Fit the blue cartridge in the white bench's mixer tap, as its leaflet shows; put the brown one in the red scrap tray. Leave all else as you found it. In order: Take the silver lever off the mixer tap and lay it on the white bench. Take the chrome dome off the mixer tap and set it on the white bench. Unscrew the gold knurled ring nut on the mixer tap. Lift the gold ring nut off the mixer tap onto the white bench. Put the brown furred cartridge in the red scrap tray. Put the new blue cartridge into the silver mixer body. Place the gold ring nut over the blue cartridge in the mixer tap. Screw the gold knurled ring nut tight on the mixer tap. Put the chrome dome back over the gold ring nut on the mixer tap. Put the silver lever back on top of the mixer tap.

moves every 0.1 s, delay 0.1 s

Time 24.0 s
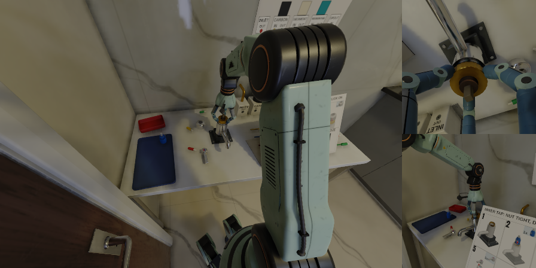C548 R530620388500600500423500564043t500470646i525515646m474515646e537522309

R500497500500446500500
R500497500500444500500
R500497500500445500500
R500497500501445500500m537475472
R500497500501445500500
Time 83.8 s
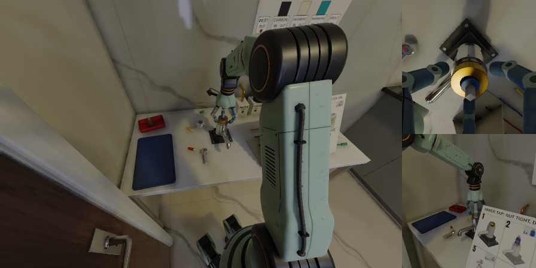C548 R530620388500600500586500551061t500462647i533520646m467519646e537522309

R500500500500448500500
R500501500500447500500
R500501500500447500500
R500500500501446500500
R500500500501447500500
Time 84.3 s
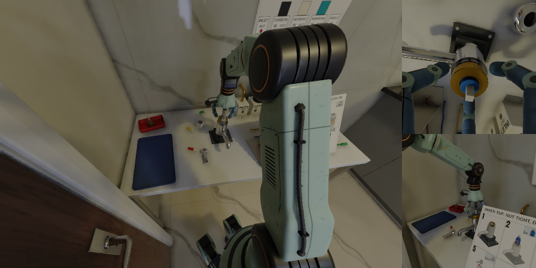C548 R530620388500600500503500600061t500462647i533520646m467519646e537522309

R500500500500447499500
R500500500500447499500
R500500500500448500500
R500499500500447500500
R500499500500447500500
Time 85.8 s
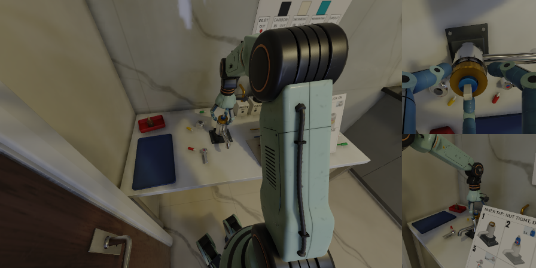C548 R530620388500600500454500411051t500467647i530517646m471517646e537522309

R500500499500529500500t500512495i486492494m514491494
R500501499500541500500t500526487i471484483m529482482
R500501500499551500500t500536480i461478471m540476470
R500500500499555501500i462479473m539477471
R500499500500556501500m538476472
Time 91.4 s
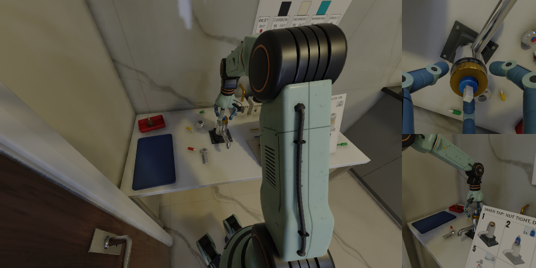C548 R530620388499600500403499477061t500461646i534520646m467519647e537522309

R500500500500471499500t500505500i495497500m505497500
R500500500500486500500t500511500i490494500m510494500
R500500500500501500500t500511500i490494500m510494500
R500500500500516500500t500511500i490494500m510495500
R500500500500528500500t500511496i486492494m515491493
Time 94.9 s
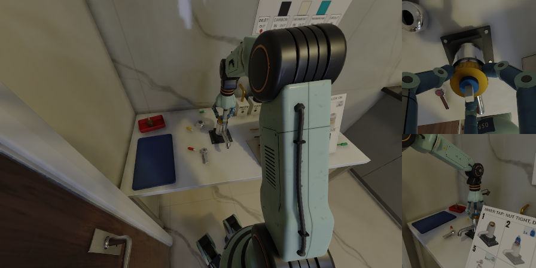C548 R530621388500600500583500445043t500470646i527512646m476518646e537522309

hold
hold
Rt500517493i477491490m520482489
R500497500t500501500i500499500m501500500
Rt500498500i502501500m499501500
Rt500496500i503502500m497502500
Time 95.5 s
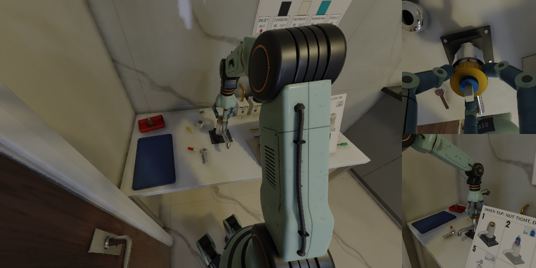C548 R530621388500600500583500445045t500469646i528512646m476518646e537522309

Rt500490500i508506500m490504500
Rt500489500i508507500m488503500
Rt500493500i505506500m491502500
Rt500498500m496500500
R500501499
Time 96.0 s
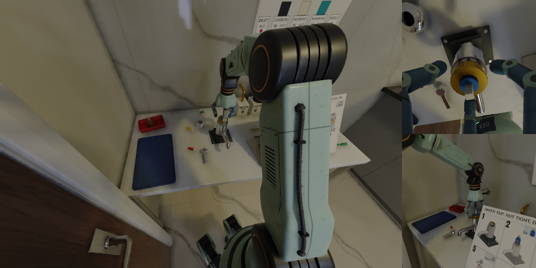C548 R530620388500600500583500444067t500458646i536519646m464522646e537522309

Rm500499500
R500501500
hold
hold
hold
R500491500
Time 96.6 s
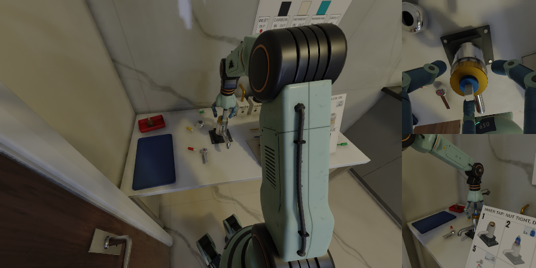C548 R530620388500600500583500444068t500458646i536521646m463521646e537522309

R499480501501498500500
R494468503506489501500
R488461507511478501500t500496500i504502500m497502500
R478471514516471499500
R470487521519468498500i503502500
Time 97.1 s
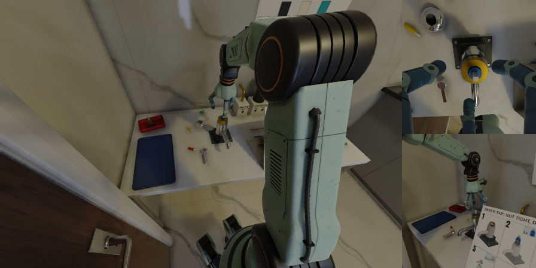C548 R526606391498599512593506464071t500456646i538521646m462522646e537518303

R467504523518465497500
R470517522515464495500
R473526521509464492500
R476531519502463489500
R479536517495463488500
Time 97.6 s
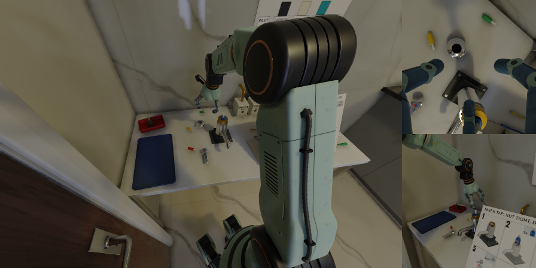C548 R509612403491594532595498532075t500454646i540523646m461523646e533519303

R482539514489465488500
R486542512484467489500
R489545510483469491500
R494540506487476494500
R498530502493485497500
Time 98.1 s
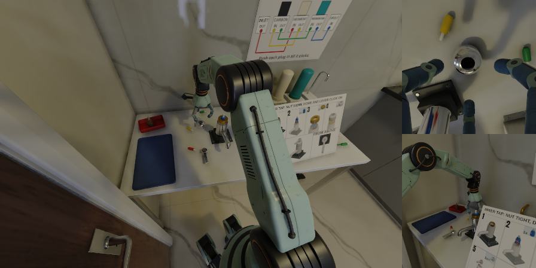C548 R501635409499600504556498583075t500454646i540523646m461523646e526541326

R500516500498493500500
R500505500500498500500
hold
hold
hold
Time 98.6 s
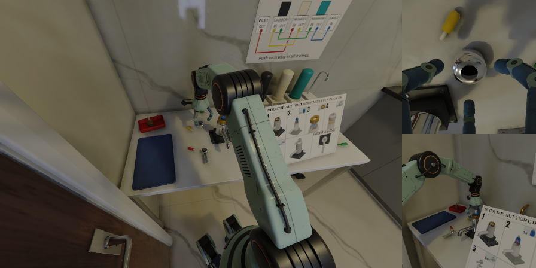C548 R501641409500600500547500588075t500454646i540523646m461523646e524548331

hold
R500510500
R499521500
R499524500
R500521500t500506500i495497500m505497500
R500513500t500512500i490494500m510494500
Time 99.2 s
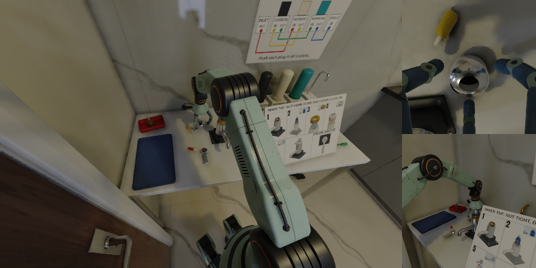C548 R501649409500600500548500588075t500455646i540523646m461523646e524551333

R500505500t500512500i490494500m510494500
Rt500511500i490494500m510494500
Rt500505500i496498500m504497500
Rt500512496i484491494m516490494
Rt500525489i468482483m532482483
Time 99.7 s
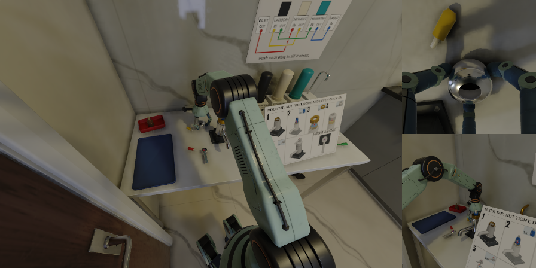C548 R501651409500600500548500588053t500467647i530518647m470518647e523552333

Rt500533482i459476472m541476471
Rt500532483i460477473m541476472
R500499500t500531484i460477474m540476473
R500498500
R500494500
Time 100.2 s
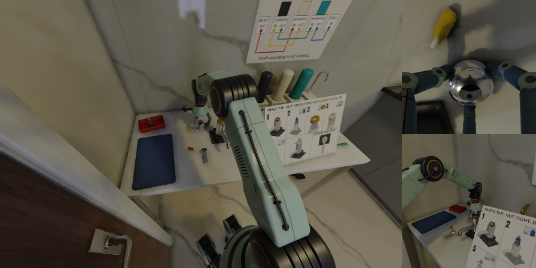C548 R501651409500600500548500588049t500469645i529516646m471518646e523552333

R500485500
R500477500
R500483500
hold
hold
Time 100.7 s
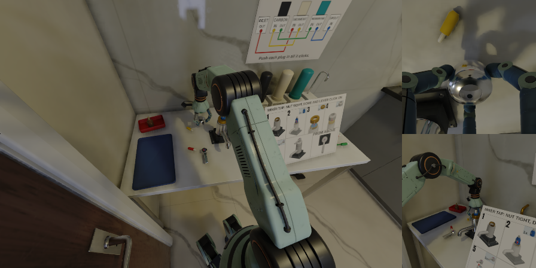C548 R501643409500600500548500588049t500469645i529516646m471518646e524549332

hold
R503490497501499501500
R508478494504497502500
R515466489512495503500t500530485i459478474
R520457483519493504500
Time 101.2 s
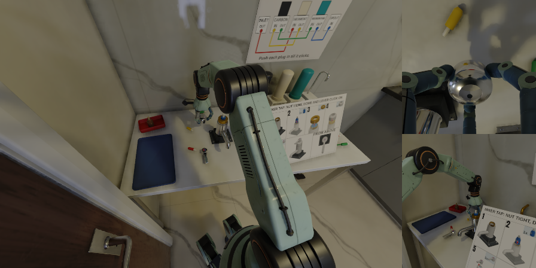C548 R503637407498600505545496589049t500469645i529516646m471518646e525544328

R524453478521491503500
R526454478518490501500
R527455480505490497500
R528457480491490494500
R530462479482491493500
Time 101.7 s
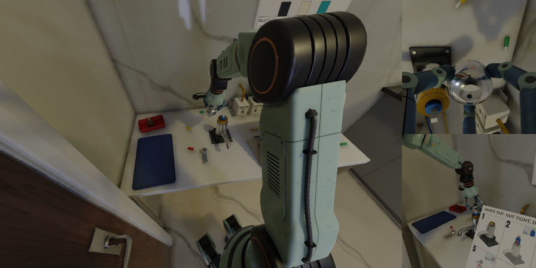C548 R517612397493596528528475593049t500469645i529517646m471517646e535518303

R531471479478492493500
R524494483482493495500
R514518491489496497500
R507524496494498498500
R502519499
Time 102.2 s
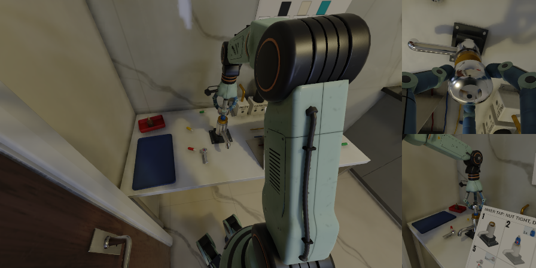C548 R529608388500600501515499599049t500469645i529517646m471517646e538519304

R500517499
R499516500
R500515500
R500514500
R500509500
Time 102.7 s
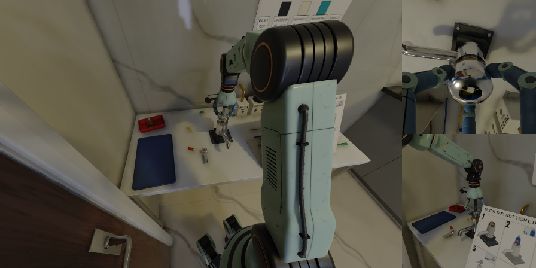C548 R530617388500600500515500599049t500469645i529517646m471517646e537521308

Ri459479474
hold
hold
hold
R500507500
R500513500
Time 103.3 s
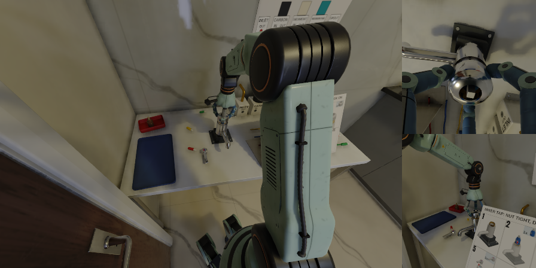C548 R530619388500600500515500599049t500469645i529517646m471517646e537521308

R500513501
R500510500
hold
hold
R500502500
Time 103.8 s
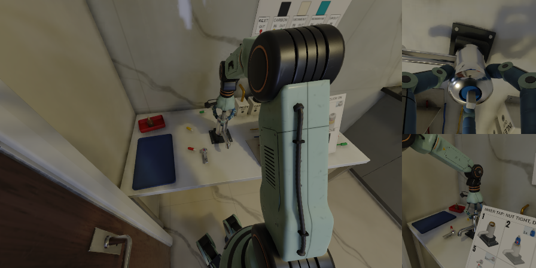C548 R530622388500600500515500599049t500469645i528517646m471517646e537522310

R500499500
R500498500
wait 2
R500500500t500516494i477488490m523487490
R500501500t500501500i499500500m501500500
Rt500498500i502501500m499501500
Rt500496500i503502500m497502500
Rt500489500i508505500m492504500
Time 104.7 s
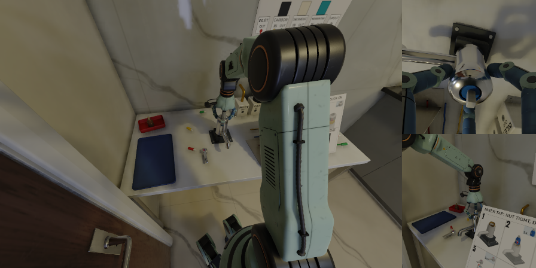C548 R530622388500600500515500599054t500467645i531518646m469519646e537522310

R500501500t500487501i511506500m490505500
Rt500491501i508504500m493504500
Ri503501500m497502500
R500498500
R500486500
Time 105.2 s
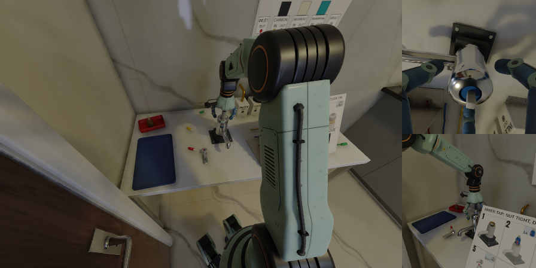C548 R530622388500600500515500599076t500455646i540523646m460523646e537522310

R499472499501498500500
R494461491506490501500
R487461482511480501500t500506500i495497500m505497500
R478481472517473500500t500503500i496498500m504497500
R472504465520468499500t500515497i482489496m519489496
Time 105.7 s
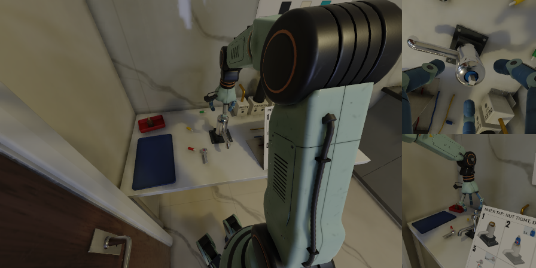C548 R525606383498599512494487599070t500457646i538522646m462522646e538515298

R472521464516465497500t500505500i496498500m504498500
R475531468509463495500t500504501i497498501m503498501
R478536474499464492500t500507499i491495498m510494498
R480540478490465489500t500520493i475486489m525485489
R482545483484466489500t500499501i502501501m498501501
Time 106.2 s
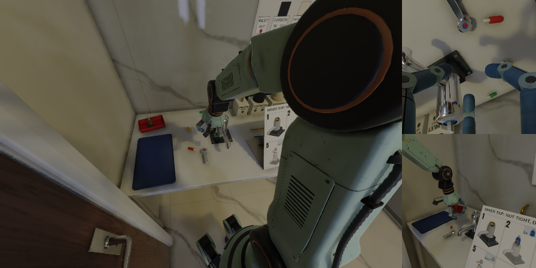C548 R511621365492597524432477569042t500469645i525514645m475514645e537509282

R486547487482469490500
R491540492487477494500t500488504
R496530496494486497500
R499516498498494499500
R500504499
